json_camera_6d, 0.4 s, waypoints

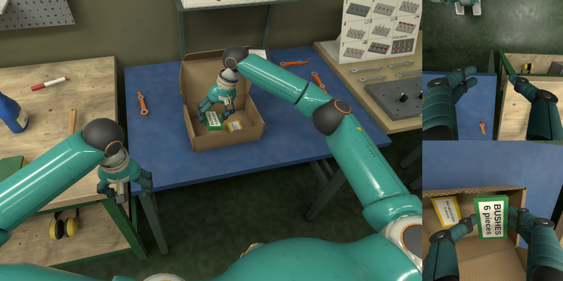R 5 -71 894, -26 66 71, -93 3 -37, 46, tips 0 -33 145, 12 30 146, -12 30 146. L -208 132 678, -4 59 81, -98 15 -16, 56, tips 0 37 145, 12 -36 146, -12 -35 146. Base. Camera 1608, 3 -63 -78
{"right": {"position": [0.005, -0.071, 0.894], "rotation": [0.268, 0.754, -0.600, -0.927, 0.033, -0.373], "gripper": 0.046, "thumb": [0.000, -0.033, 0.145], "index": [0.012, 0.030, 0.146], "middle": [-0.012, 0.030, 0.146]}, "left": {"position": [-0.208, 0.132, 0.678], "rotation": [0.215, 0.796, -0.567, -0.976, 0.148, -0.162], "gripper": 0.056, "thumb": [0.000, 0.037, 0.145], "index": [0.012, -0.036, 0.146], "middle": [-0.012, -0.035, 0.146]}, "base": [0.000, 0.000, 0.000]}

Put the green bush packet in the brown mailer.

{"right": {"position": [-0.003, -0.035, 0.950], "rotation": [0.265, 0.758, -0.596, -0.927, 0.030, -0.374], "gripper": 0.031, "thumb": [0.000, -0.006, 0.137], "index": [0.012, 0.010, 0.141], "middle": [-0.012, 0.009, 0.141]}, "left": {"position": [-0.208, 0.132, 0.678], "rotation": [0.215, 0.796, -0.567, -0.976, 0.149, -0.161], "gripper": 0.055, "thumb": [0.000, 0.037, 0.145], "index": [0.012, -0.036, 0.146], "middle": [-0.012, -0.036, 0.147]}, "base": [0.000, 0.000, 0.000]}
